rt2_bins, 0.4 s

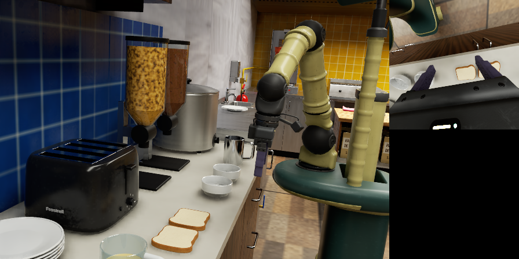R 223 394 193, 5 -5 -100, -2 100 -5, 96. Camera 125 1449 500, 26 -94 -20, -96 -28 6

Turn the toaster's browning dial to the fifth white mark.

0 164 137 109 109 109 136 69
